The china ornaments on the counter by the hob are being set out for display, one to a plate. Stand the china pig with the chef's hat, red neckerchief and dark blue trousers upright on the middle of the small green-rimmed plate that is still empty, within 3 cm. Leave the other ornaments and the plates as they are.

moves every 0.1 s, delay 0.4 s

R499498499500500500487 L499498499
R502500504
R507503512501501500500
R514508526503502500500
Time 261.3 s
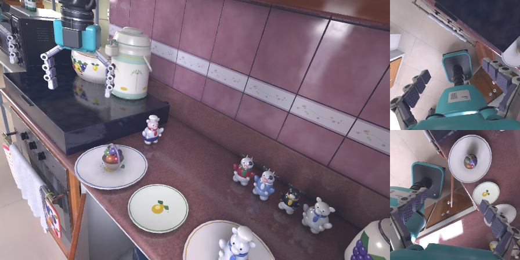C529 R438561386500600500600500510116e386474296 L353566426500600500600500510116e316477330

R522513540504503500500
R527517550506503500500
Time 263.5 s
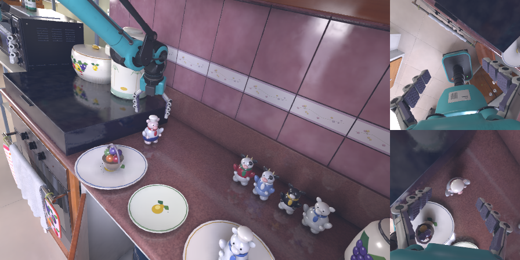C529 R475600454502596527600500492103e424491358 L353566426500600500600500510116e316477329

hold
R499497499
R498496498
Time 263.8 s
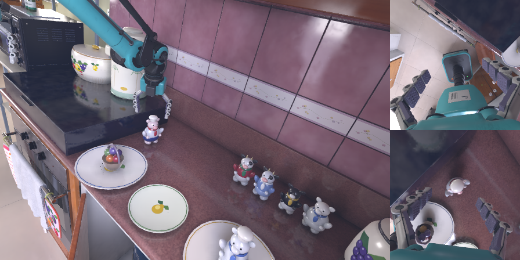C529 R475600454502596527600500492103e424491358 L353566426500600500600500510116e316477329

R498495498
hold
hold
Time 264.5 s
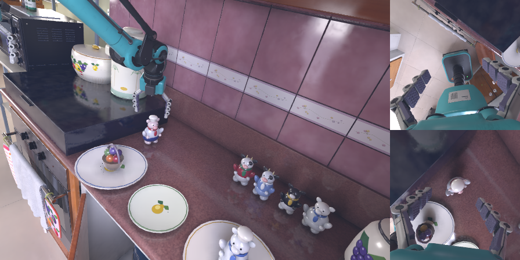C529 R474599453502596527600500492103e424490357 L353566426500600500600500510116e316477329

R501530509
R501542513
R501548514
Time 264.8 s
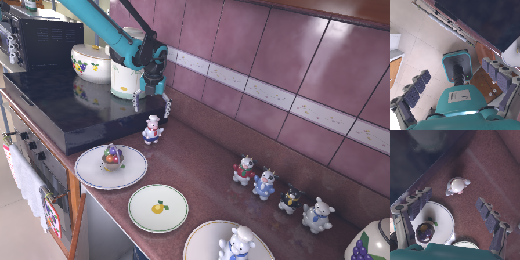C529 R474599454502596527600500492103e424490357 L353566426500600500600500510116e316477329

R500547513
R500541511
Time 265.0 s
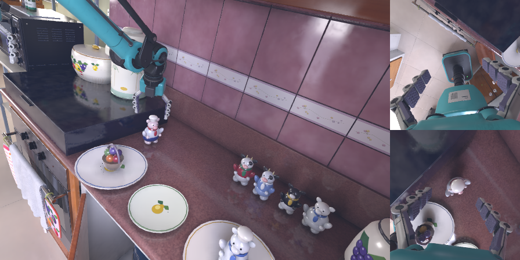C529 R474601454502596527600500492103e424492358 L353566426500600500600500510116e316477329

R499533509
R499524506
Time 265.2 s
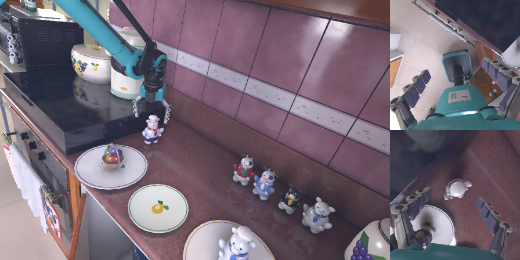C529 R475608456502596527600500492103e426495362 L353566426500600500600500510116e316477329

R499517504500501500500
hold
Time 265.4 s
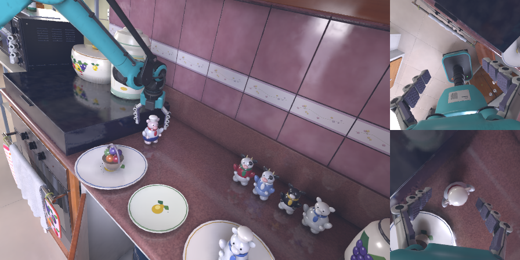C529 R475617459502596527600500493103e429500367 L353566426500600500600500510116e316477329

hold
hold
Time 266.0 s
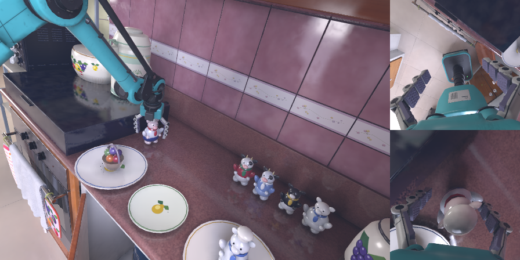C529 R475628462502596527600500492103e431508373 L353566426500600500600500510116e316477329

R499498499501500500460
R500498499500500500460
R500498499500500500460
R500498499500500500460
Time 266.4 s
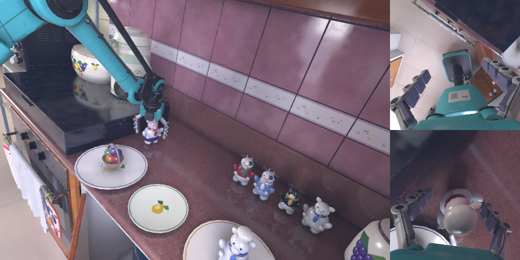C529 R475628462502596527600500492103e431508373 L353566426500600500600500510116e316477329

R499498499500500500490
R499494498500500500490
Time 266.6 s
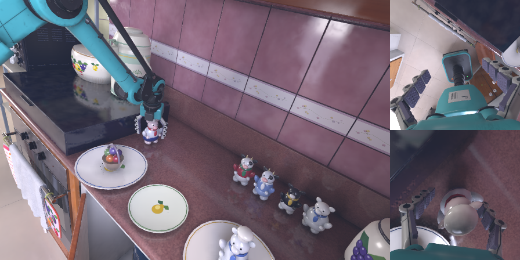C529 R475628462502596528600500492082e431508372 L353566426500600500600500510116e316477329

R500487497500499499490
R501477491
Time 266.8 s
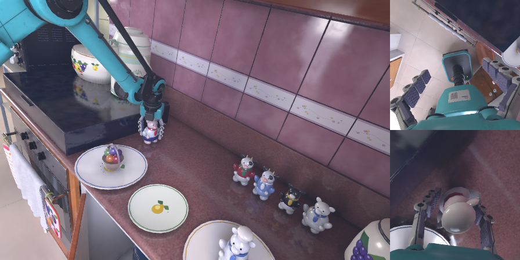C529 R475628462502596528600500492066e431508373 L353566426500600500600500510116e316477329

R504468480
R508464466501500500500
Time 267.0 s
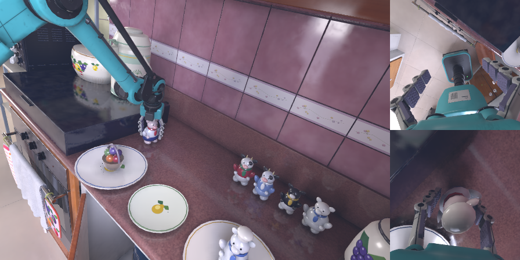C529 R475628462502596528600500492066e431508373 L353566426500600500600500510116e316477329

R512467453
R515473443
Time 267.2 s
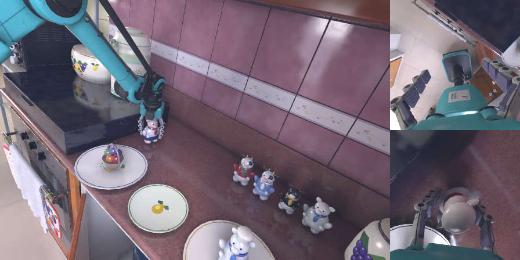C529 R475626462502596527600500492066e431507372 L353566426500600500600500510116e316477329

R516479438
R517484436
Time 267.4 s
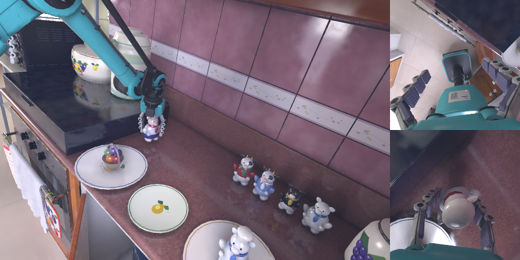C529 R476621458503596527600499492068e430504369 L353566426500600500600500510116e316477329

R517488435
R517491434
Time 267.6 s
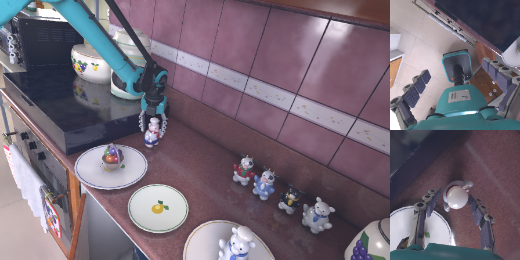C529 R478616450503596528600500492068e429498364 L353566426500600500600500510116e316477329

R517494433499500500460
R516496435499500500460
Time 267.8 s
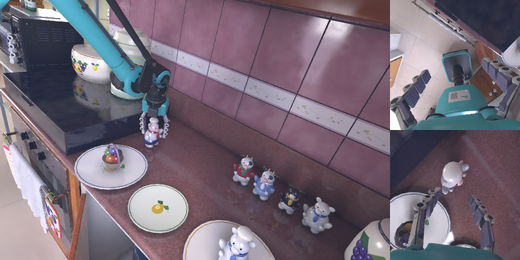C529 R481613440502596529600500492068e429493358 L353566426500600500600500510116e316477329

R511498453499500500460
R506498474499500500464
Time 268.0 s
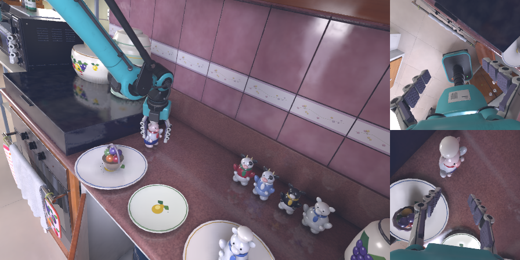C529 R484611429502596529600500492060e429490352 L353566426500600500600500510116e316477329

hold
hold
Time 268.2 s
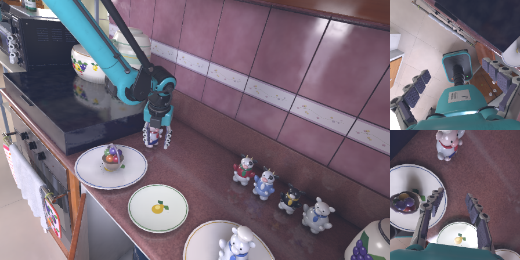C529 R487610418502596529600500492047e429487346 L353566426500600500600500510116e316477329

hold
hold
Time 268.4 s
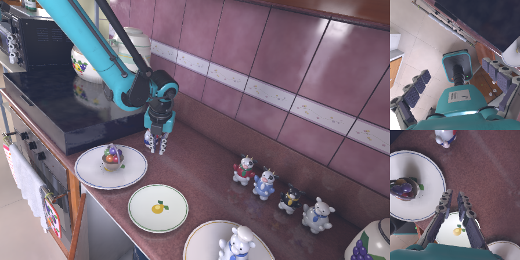C529 R488610410502596529600500492010e429485342 L353566426500600500600500510116e316477329

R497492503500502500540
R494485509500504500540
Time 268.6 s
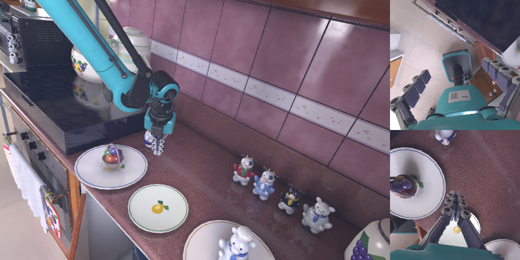C529 R489610409502596528600500493000e429485341 L353566426500600500600500510116e316477330

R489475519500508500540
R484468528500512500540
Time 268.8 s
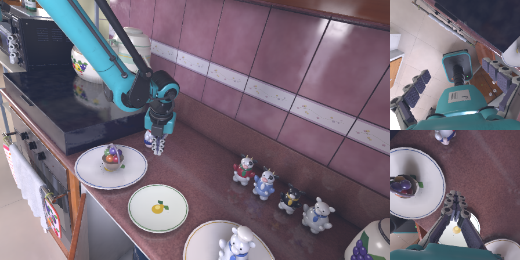C529 R489610409502596528600500493000e429485341 L353566426500600500600500510116e316477330

R480465537500516500540
R478466542501519500540
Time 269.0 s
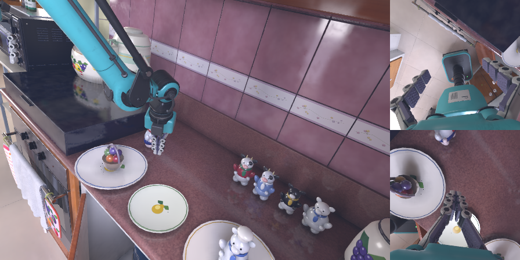C529 R489609410502596528600500492008e429485341 L353566426500600500600500510116e316477329

R476470546501521500526
R476475548501521500500
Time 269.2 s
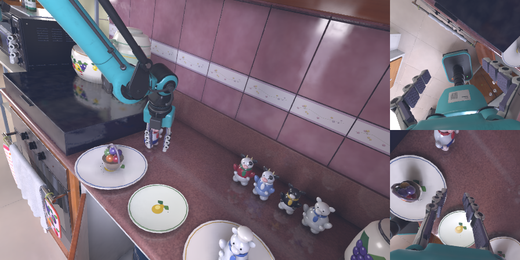C529 R487605413503596527599500487045e427483341 L353566426500600500600500510116e316477329

R476484550500520500500
R477493550501518499500
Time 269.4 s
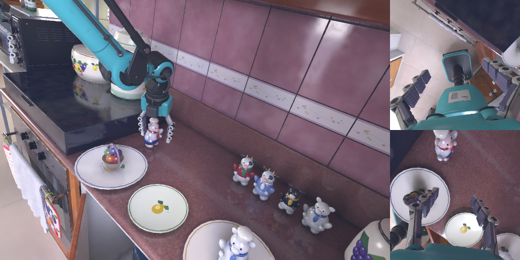C529 R484600420506596526597500477086e423482340 L353566426500600500600500510116e316477329

R481504543501514499500
R486513533501510500500
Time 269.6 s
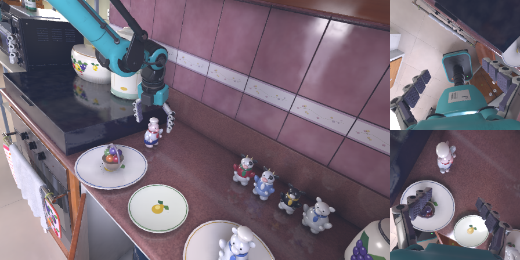C529 R480595428509596526594500465103e420481341 L353566426500600500600500510116e316477329

R492516521
R496515511
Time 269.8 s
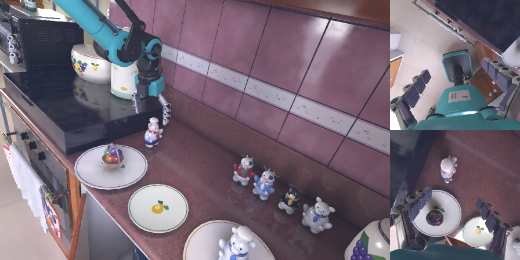C529 R476593436512596524589500455103e418482344 L353566426500600500600500510116e316477329

R499509504
hold
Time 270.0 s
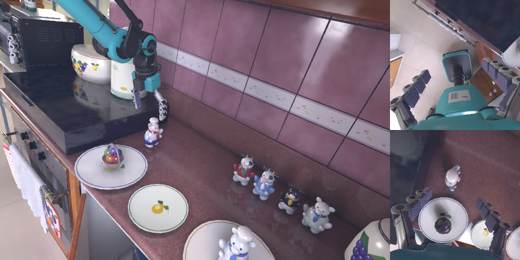C529 R474594444515596523585499447103e417483348 L353566426500600500600500510116e316477329

hold
hold
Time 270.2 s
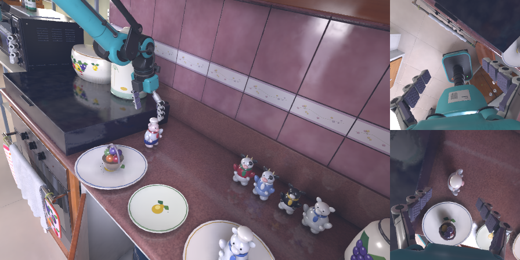C529 R473597447515596523583500445103e418486352 L353566426500600500600500510116e316477329

R499498499
hold
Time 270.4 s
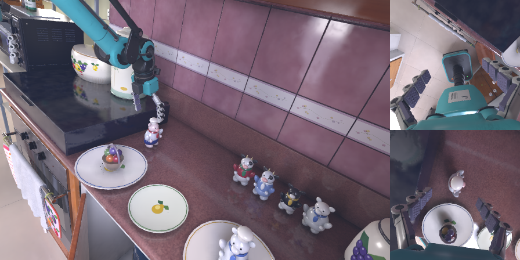C529 R473599448515596523583500445103e419487354 L353566426500600500600500510116e316477329

R500502500
R501510502
R503524506
R505538509
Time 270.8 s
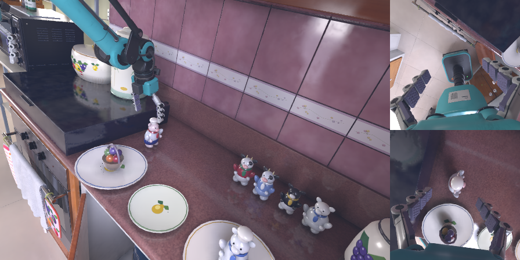C529 R473599448515596523584500445103e419487354 L353566426500600500600500510116e316477329

R507546511
R507548511
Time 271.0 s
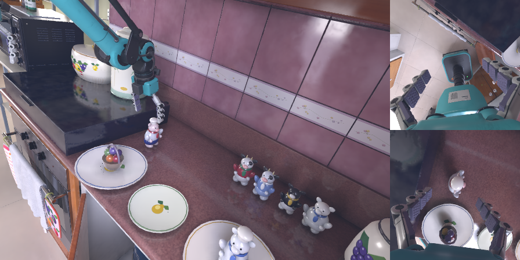C529 R473600448515596523584500445103e419487355 L353566426500600500600500510116e316477329

R506543510
R505537508
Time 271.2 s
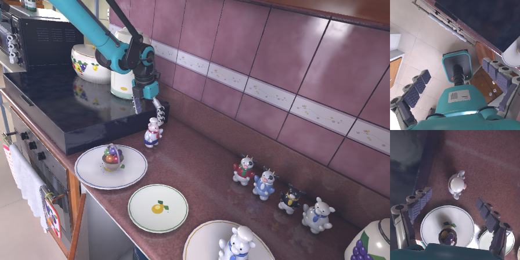C529 R473604450515596523584500445103e420489357 L353566426500600500600500510116e316477329

R504529506
R503521504
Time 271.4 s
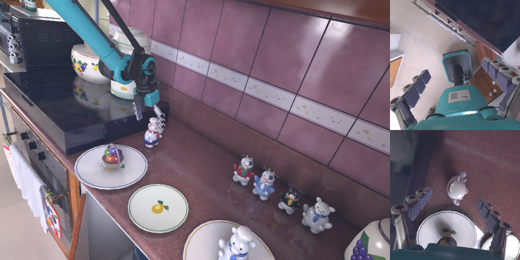C529 R475613452515596523584500445103e423493361 L353566426500600500600500510116e316477329

R501512503
R500505501
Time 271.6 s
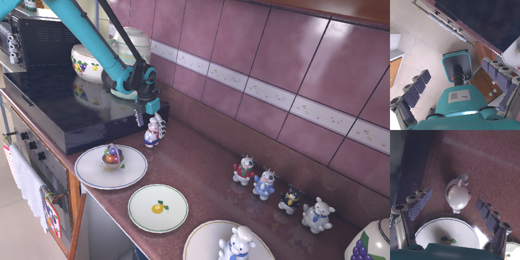C529 R476620454515596523584500445103e426498366 L353566426500600500600500510116e316477329

hold
hold
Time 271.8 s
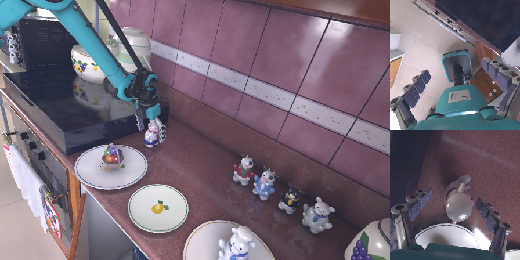C529 R477626455515596523584500445103e427502369 L353566426500600500600500510116e316477329

hold
R499498499500500500460
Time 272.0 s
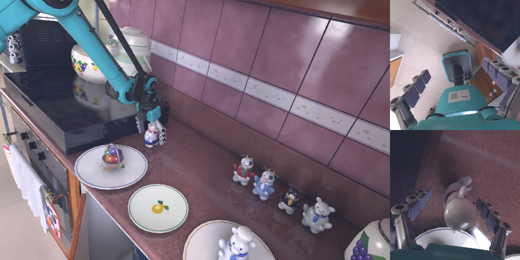C529 R477628455515596523584500445103e428504371 L353566426500600500600500510116e316477329

R499498499500500500460
R499498499500500500460
R500498499500500499460
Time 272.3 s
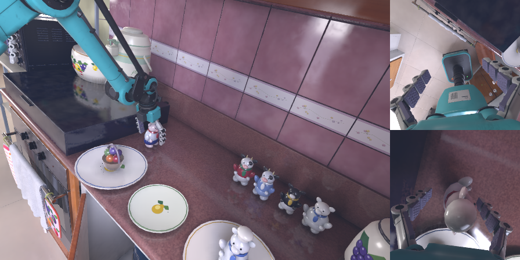C529 R477628455515596523584500445103e429505371 L353566426500600500600500510116e316477329

R500498499500500499460
R499498499500500500490
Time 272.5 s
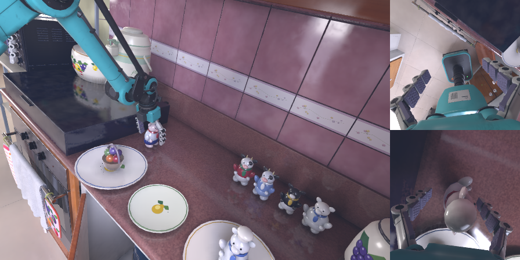C529 R477628455515596523584500445103e429505371 L353566426500600500600500510116e316477329

R499498499500500500490
R499498499500500500490
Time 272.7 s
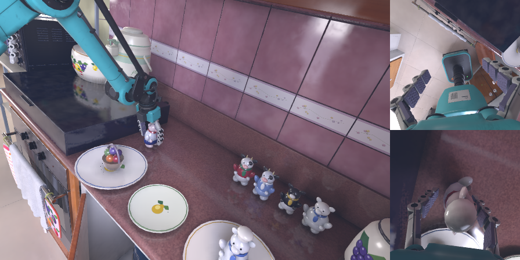C529 R477628455515596523584500445068e429505371 L353566426500600500600500510116e316477329

R499496499
R499492499
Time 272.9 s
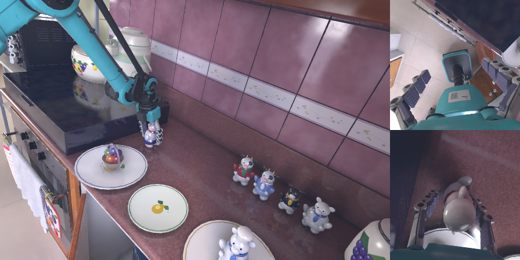C529 R477628455515596523584500445066e428505371 L353566426500600500600500510116e316477329

R499487499
R499481499
R499480499
R499481499
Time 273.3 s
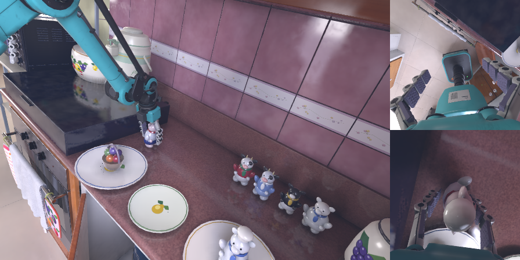C529 R477628455515596523584500445066e428505371 L353566426500600500600500510116e316477329

R499486499
hold
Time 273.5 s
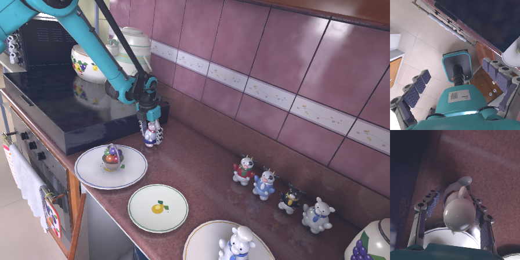C529 R477627455515596523584500445066e428504371 L353566426500600500600500510116e316477329

hold
hold
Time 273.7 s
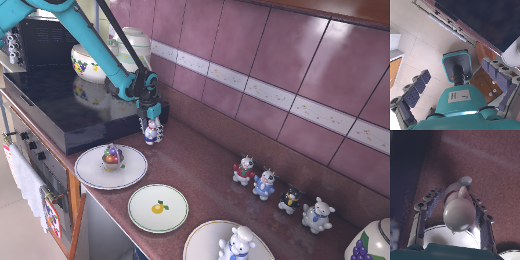C529 R477624455515596523584500445066e427502369 L353566426500600500600500510116e316477329

R499497499
hold
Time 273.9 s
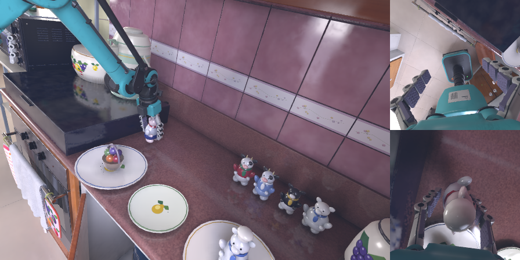C529 R477621455515596523584500445066e427501368 L353566426500600500600500510116e316477329

R500496498
R500491495
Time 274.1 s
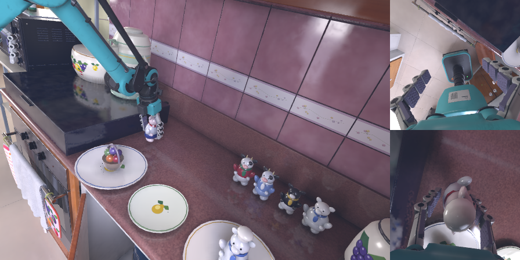C529 R477621455515596523584500445066e427501368 L353566426500600500600500510116e316477329

R502485489
R505481477
R509480464
R513482450
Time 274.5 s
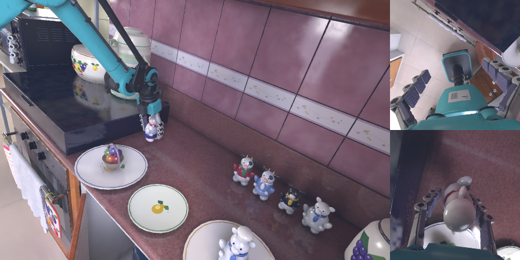C529 R477621455515596523584500445066e427500368 L353566426500600500600500510116e316477329

R515486441
R516489436
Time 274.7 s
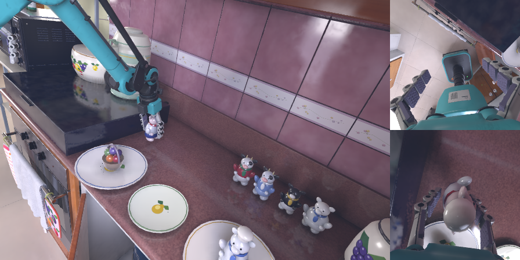C529 R477619454515596523584500445066e426499367 L353566426500600500600500510116e316477329

R517492434
R517494434
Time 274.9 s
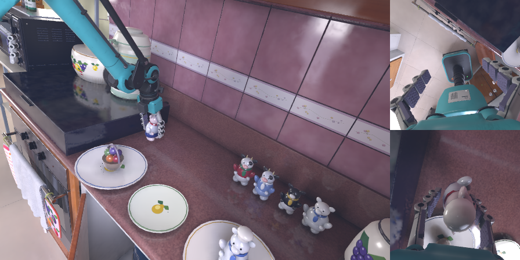C529 R479616450515596523584500445066e426496363 L353566426500600500600500510116e316477329

R517496434
R516497434500501500500
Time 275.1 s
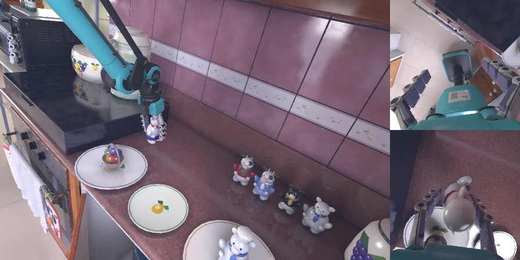C529 R481614440515596523584500445066e426492358 L353566426500600500600500510116e316477329

R517499433
R517500433
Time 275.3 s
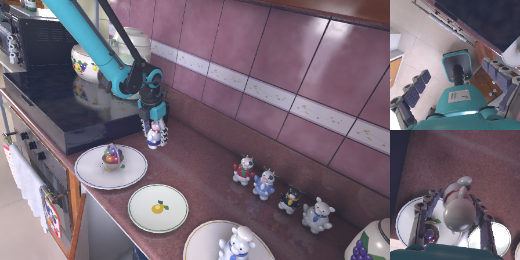C529 R484613430515596524584500445066e426488352 L353566426500600500600500510116e316477329

R517502434
R516505435499500500500
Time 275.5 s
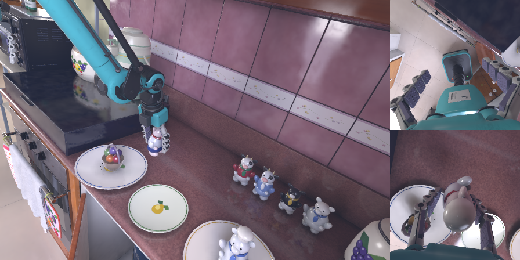C529 R486612419515596524584500445066e426486347 L353566426500600500600500510116e316477329

R516507437
R514511444
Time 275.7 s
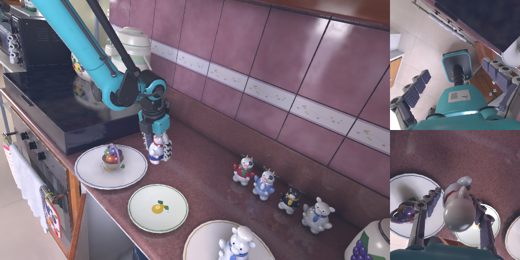C529 R489612408515596524583500445066e427484342 L353566426500600500600500510116e316477329

R512513453
R508514467
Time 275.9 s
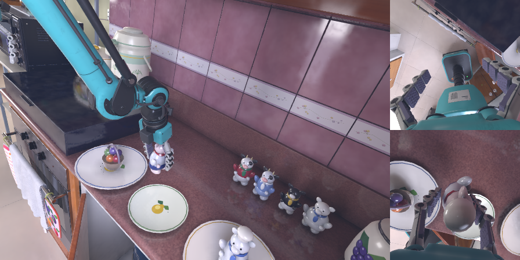C529 R492613396515596524583501445066e427482337 L353566426500600500600500510116e316477329

R505513480
R501509490
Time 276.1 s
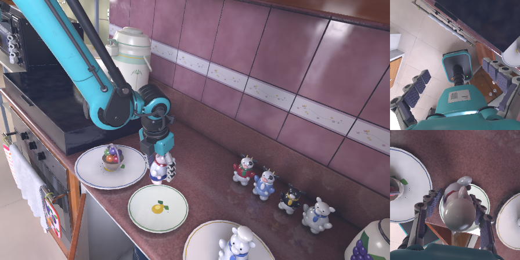C529 R495614386515596524583501445066e429482334 L353566426500600500600500510116e316477330

hold
hold
